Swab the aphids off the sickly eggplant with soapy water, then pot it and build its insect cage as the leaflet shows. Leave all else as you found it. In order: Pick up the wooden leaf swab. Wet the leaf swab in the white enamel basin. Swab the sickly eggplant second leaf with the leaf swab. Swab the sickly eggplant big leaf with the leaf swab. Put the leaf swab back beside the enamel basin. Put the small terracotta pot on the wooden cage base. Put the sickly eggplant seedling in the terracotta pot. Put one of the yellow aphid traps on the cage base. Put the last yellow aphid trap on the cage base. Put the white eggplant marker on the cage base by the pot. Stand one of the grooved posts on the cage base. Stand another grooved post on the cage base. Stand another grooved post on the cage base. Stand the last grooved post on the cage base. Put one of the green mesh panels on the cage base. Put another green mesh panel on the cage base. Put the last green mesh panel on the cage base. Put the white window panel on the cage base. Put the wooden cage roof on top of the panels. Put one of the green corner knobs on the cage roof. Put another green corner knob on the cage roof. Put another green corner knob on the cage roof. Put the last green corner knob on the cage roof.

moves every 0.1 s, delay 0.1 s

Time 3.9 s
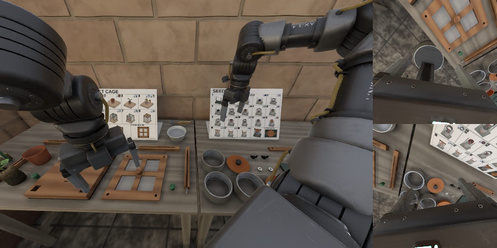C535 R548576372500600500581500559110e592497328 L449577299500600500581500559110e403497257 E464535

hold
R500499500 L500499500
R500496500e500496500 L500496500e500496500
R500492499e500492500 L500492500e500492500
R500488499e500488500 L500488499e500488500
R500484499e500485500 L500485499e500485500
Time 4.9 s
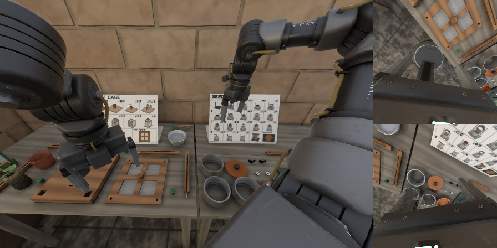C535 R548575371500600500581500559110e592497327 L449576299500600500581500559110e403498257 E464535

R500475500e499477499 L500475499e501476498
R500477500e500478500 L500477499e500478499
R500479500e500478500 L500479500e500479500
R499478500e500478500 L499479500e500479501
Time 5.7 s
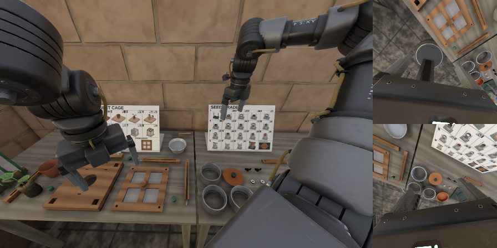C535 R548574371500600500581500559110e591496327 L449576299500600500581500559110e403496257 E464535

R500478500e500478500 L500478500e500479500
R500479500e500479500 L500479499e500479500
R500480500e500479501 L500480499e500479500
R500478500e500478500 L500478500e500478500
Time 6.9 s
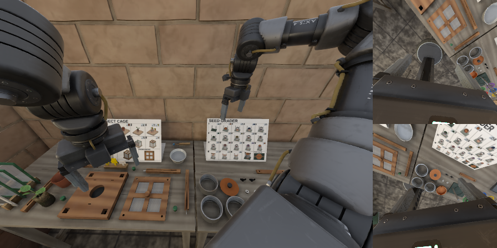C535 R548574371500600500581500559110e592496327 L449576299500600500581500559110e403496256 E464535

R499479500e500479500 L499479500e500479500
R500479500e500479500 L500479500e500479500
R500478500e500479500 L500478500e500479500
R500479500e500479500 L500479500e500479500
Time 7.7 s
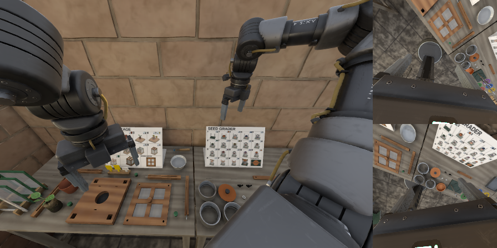C535 R548574371500600500581500559110e591496327 L449575299500600500581500559110e403496257 E464535

R500479500e500479500 L500479500e500479500
R500480500e501480501 L500480500e499480501
R500483500e502481502 L500483500e499481502
R500487500e501484502 L500487499e498484502
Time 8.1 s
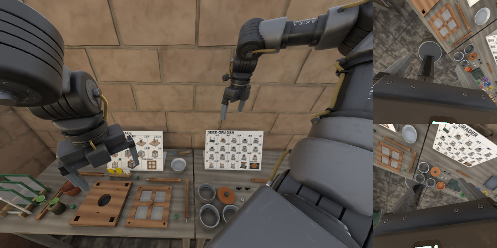C535 R548575372500600500581500559110e592496327 L449576299500600500581500559110e403497257 E464535

R500492499e501490501 L500492499e499490501
R500496499 L500496500e500496500
hold
hold
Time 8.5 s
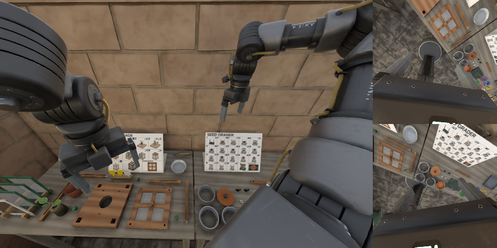C535 R548576371500600500581500559110e592496328 L449577299500600500581500559110e403497257 E464535

hold
E503501
E521510
E552524
E585539
E608550
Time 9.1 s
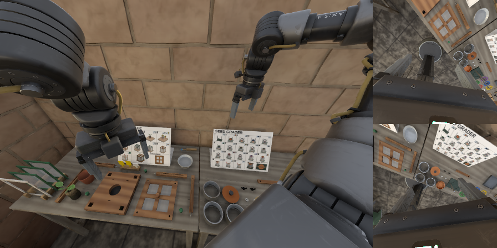C541 R578574357500600500592500539110e611494305 L465575309500600500592500539110e411495278 E477541

E611551
E596544
E564529
hold
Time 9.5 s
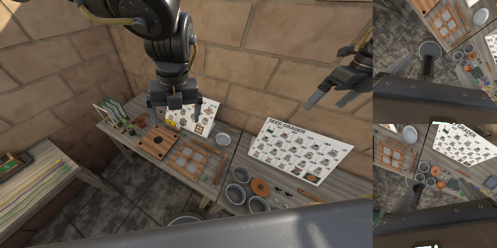C551 R617571322500600500600500504110e630491261 L495572316500600500600500505110e434492307 E497551

hold
hold
hold
hold
hold
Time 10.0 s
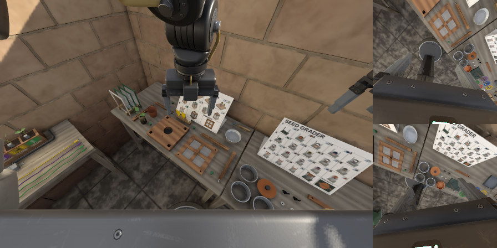C552 R621570317500600500600500500110e631491255 L499572317500600500600500500110e437491310 E500552

hold
B500500505
B500500514
B500500526
R498499502 B500500537
R497499502 L497500501 B500500547
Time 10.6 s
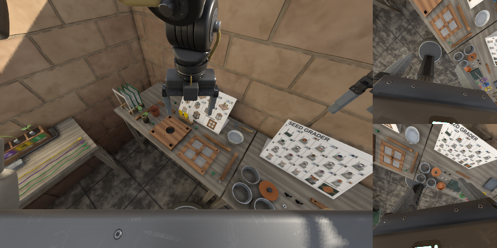C552 R621570317500600500600500500110e631491256 L499572317500600500600500500110e436491310 E500552

B500500555
B500500564
R498499500 L498499499 B500500570
B500500576
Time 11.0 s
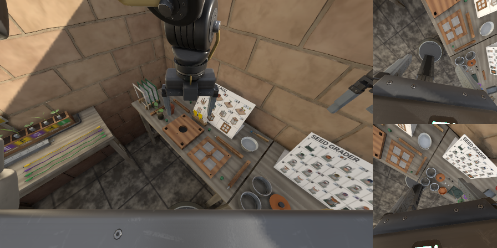C552 R621570317500600500600500500110e630491259 L499572317500600500600500500110e434491308 E500552

B500500580
B500500581
R499500500 L499500500 B500500582
B500500583
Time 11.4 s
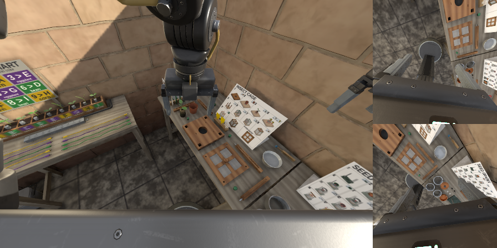C552 R621570317500600500600500500110e631491256 L498571316500600500600500500110e437491310 E500552

B500500579
B500500576
B500500570
B500500564
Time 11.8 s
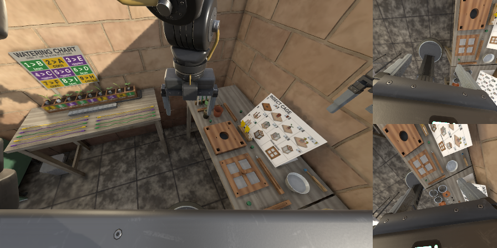C552 R621570317500600500600500500110e630491259 L498572317500600500600500500110e434491308 E500552

B500500554
R501500499 B500500545
B500500535
R502500498 L502500499 B500500524
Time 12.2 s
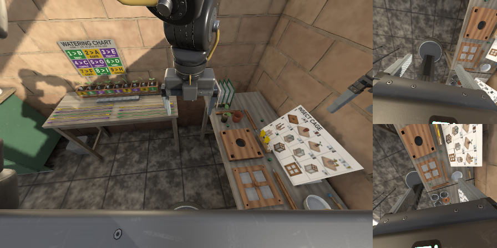C552 R621570317500600500600500500110e631491257 L499572316500600500600500500110e436491309 E500552

B500500513
R502500498 B504500502
B514500490
L501500501 B529499479
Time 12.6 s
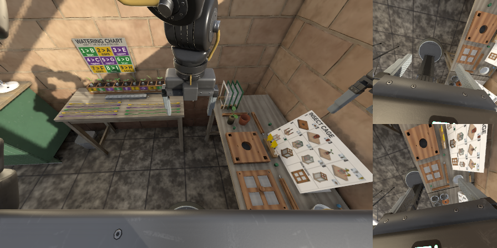C552 R621570317500600500600500500110e632491257 L499571317500600500600500500110e437492311 E500552

B543499469
R501503508 L502502509 B554498463
B559498459
R501501503 B560498458
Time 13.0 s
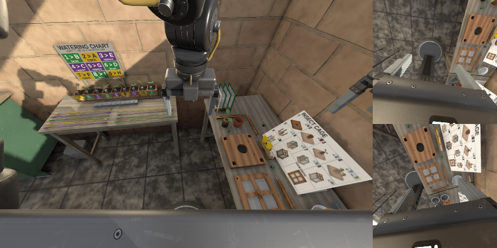C552 R622570317500600500600500500110e633491257 L499571317500600500600500500110e439491315 E500552

B553498463
B544499468
B532499477
R499498495 B517500488
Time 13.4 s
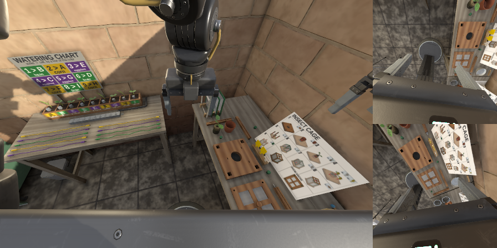C552 R621570316500600500600500500110e631491254 L499572316500600499600500500110e437491310 E500552

R497498497 L497499495
hold
hold
hold
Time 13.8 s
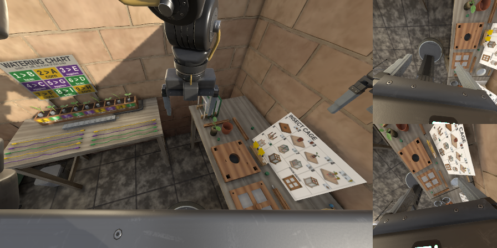C552 R621570317500600500600500500110e631491256 L499571316500600500600500500110e437491310 E500552

hold
hold
hold
hold
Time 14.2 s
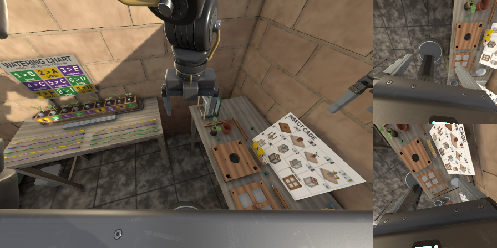C552 R621570317500600500600500500110e631491255 L499572316500600500600500500110e437491309 E500552

hold
hold
R502501499
R506503498501498500500
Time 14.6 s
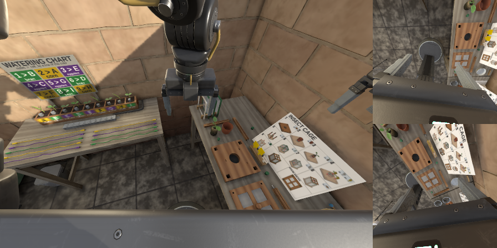C552 R622570317500600500600500500110e632491256 L499571316500600500600500500110e437491310 E500552

R512505495502496500500
R517507491502494500500
R521510487502492500500
R523514485503490500500
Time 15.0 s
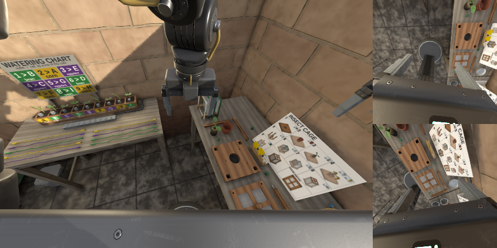C552 R627573314500600502600500506110e636495250 L499572316500600500600500500110e437491310 E500552

R524520485504487501500
R524527486505485502500
R520536492506484505500
R513543502508485509500e524546484
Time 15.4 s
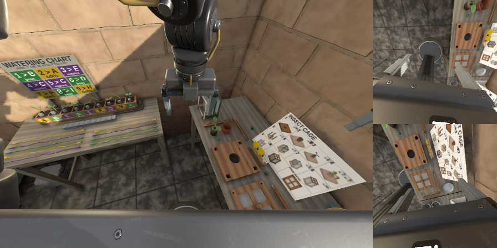C552 R636582309496600508597502525110e646508241 L499572316500600500600500500110e437491310 E500552

R505549515510488513500e523552492
R498552526513491516500
R491555533514492517500
R485558538515492516500
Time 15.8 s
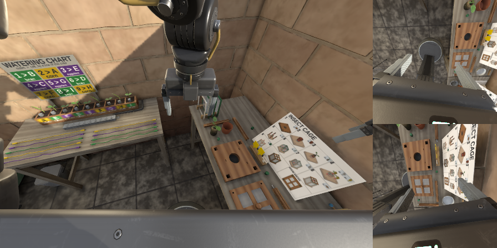C552 R638602315474594521589515542110e654532240 L499571316500600500600500500110e437491310 E500552

R479560541515492515500
R472561544516492514500e502574520
R465561546516492512500e496571526
R458561549516492510500e489566531
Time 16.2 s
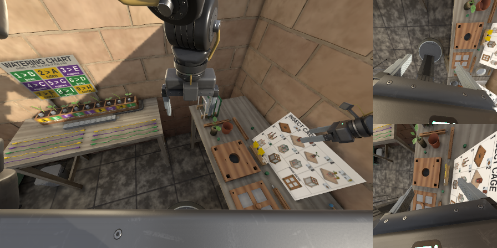C552 R626631334450578536578523559110e655562248 L499572316500600500600500500110e437491310 E500552

R453557551515494509500e483561535
R450556549514497509500e479557537
R450553547513499509500e474553535
R450550543512499508500e470549534
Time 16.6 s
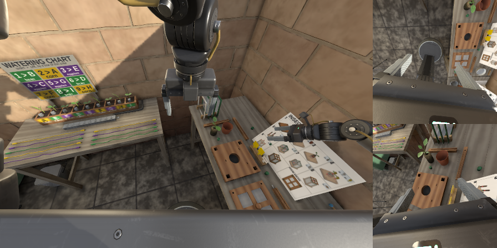C552 R607654354437563546570520568110e647585263 L499572316500600500600500500110e437491310 E500552

R449546539511499506500e466545533
R449541535511500504500e466539531
R451536531510500502500e465534527
R452531526509499501500e465530525
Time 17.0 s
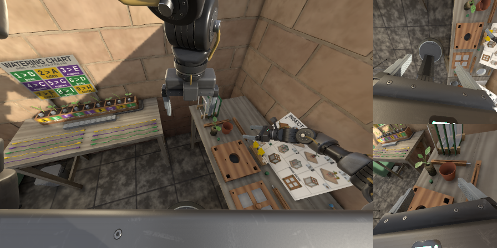C552 R588669368432552553567515572110e632602276 L499572316500600500600500500110e437491310 E500552

R455525522508498500500e467524522
R460520519508498500500e470519519
R464516516507498499500e473516516
R471512512506499499500e478512512
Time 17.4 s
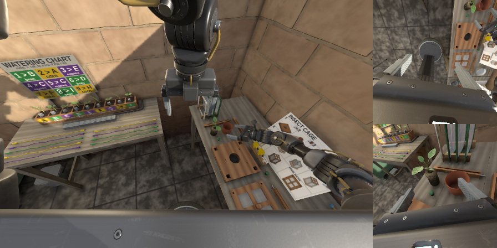C552 R570679377430545556565506576110e620610285 L499571316500600500600500500110e437491310 E500552

R477508509505499499500e483508509
R484505505504499499500
R490503503
hold
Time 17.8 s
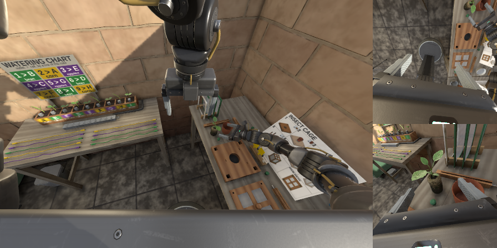C552 R562682380430542557563500578110e614613288 L499571316500600500600500500110e437491310 E500552

hold
hold
R493503504500500500466
R485506509
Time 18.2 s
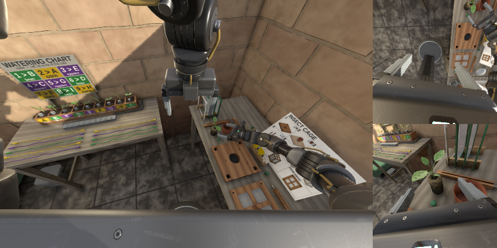C552 R560683381430542557563500577110e613613289 L499571316500600500600500500110e437491310 E500552

R478510514
R478512517
R479512517
R482510513
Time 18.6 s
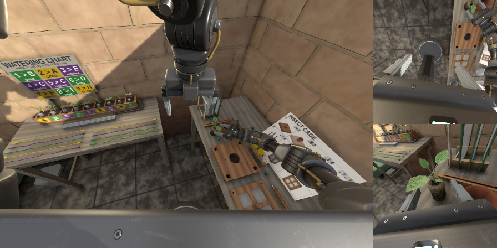C552 R552688387430542557563500578076e601616296 L499571316500600500600500500110e437491310 E500552

R487507509
R492504506
R497502503
hold
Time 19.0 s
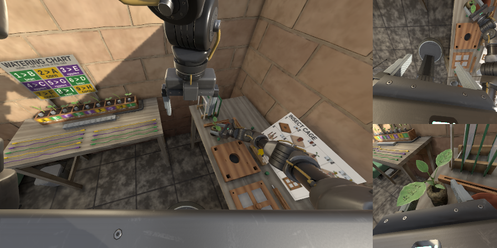C552 R548690390430542557563500578076e593616300 L499571316500600500600500500110e437491310 E500552

R500500500
hold
hold
R500500500500500500495
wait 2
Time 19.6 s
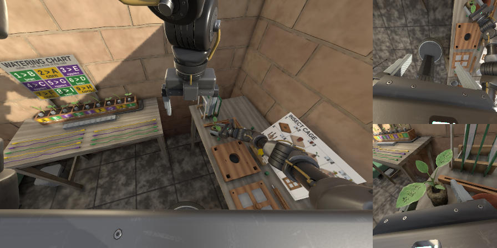C552 R548690390430542557563500577071e593616300 L499571316500600500600500500110e437491310 E500552

R500500500500500500495
hold
R500499500500500500495
hold
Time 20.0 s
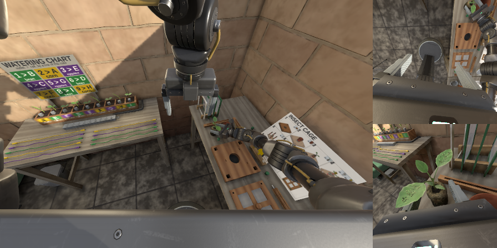C552 R548690390430542557563500577061e593616300 L499571316500600500600500500110e437491310 E500552

R500500500500500500495
hold
R500500500500500500495
hold
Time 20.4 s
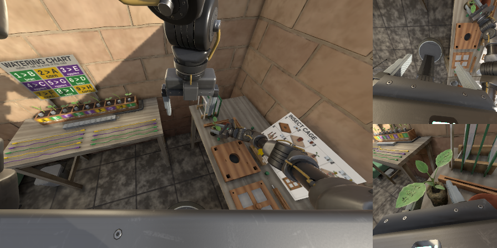C552 R548690390430542557563500577051e593616300 L499571316500600500600500500110e437491310 E500552

R500500500500500500495
hold
hold
R500500499500500500495
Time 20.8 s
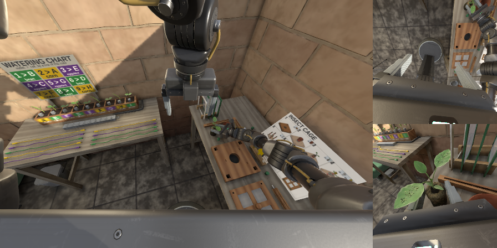C552 R548690390430542557563500577048e593616300 L499571316500600500600500500110e437491310 E500552

hold
R500497500500500500505
R501491502
R502486503500500500505
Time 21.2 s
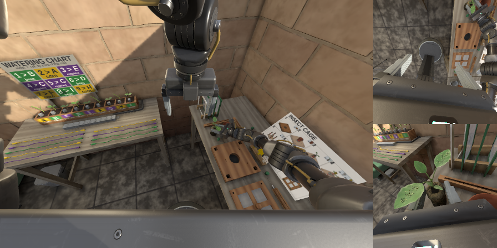C552 R548689390430542557563500577046e595616299 L499571316500600500600500500110e437491310 E500552

R503486503
R502489502501500500505
R500494503
R498498503
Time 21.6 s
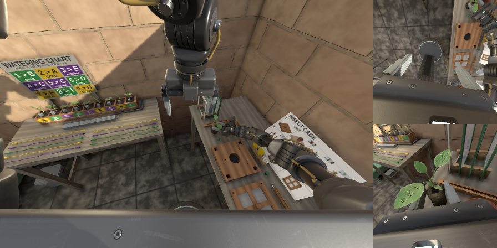C552 R549684391430542558563500577045e598614299 L499571316500600500600500500110e437491310 E500552

R499499502500500500505
hold
hold
hold
R499505499
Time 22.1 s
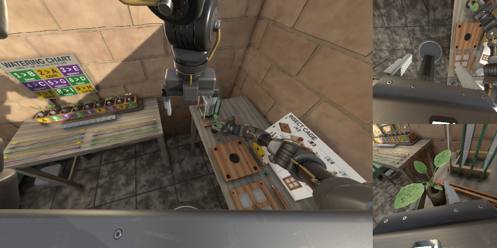C552 R548684392430542558563500577045e598614299 L499571316500600500600500500110e437491310 E500552

R499510499
R498513499
R499512499499500501500
R498510499
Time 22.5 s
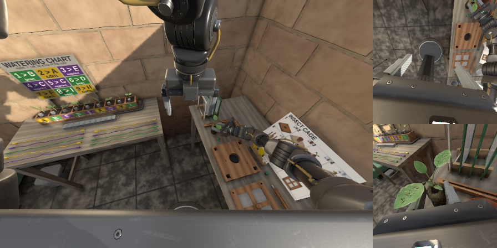C552 R548688391430542557563500577044e592616301 L499571316500600500600500500110e437491310 E500552

R499507500
R500503500
R501503500500500499500
R500503500
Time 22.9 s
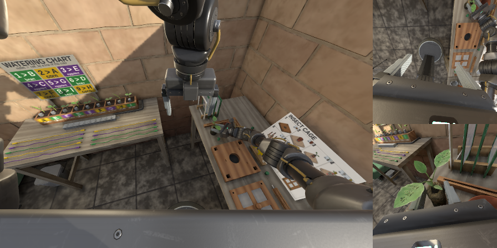C552 R548690392429541557563501578045e589616303 L499571317500600500600500500110e437491310 E500552

hold
hold
R500500501500500500500
hold
hold
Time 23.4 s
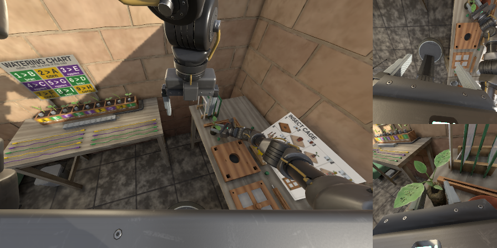C552 R548690392429541557563501578045e589616303 L499571316500600500600500500110e437491310 E500552

hold
hold
R500501500500500500522
hold
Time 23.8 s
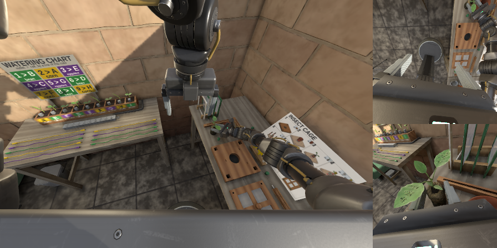C552 R548690392429541557563501578045e589616303 L499571316500600500600500500110e437491310 E500552

hold
hold
hold
hold
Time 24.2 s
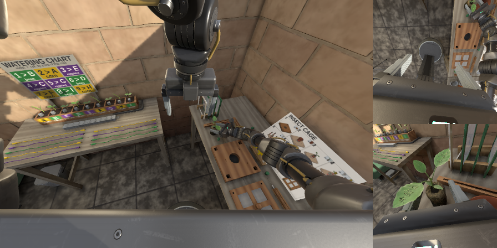C552 R548690392429541557563501578067e588616303 L499571316500600500600500500110e437491310 E500552

R502498498
R508496492500500499500
R516493486
R521488482
R522485483
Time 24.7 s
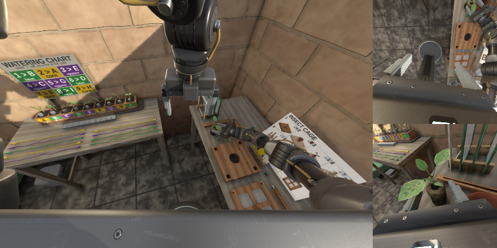C552 R553687387430542557563500578067e601616296 L499571316500600500600500500110e437491310 E500552

R516489487
R509494493
R502498497
hold
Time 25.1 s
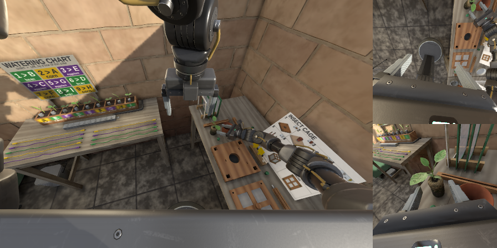C552 R558684384430542557563500578067e608614292 L499571316500600500600500500110e437491310 E500552

hold
hold
hold
R501499499
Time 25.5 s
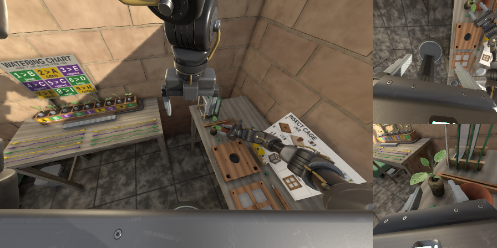C552 R558684383429542557563501578067e608614292 L499571316500600500600500500110e437491310 E500552

R505500498499501500500
R513500495498503500500
R523500491496504501500
R533499486495505501500
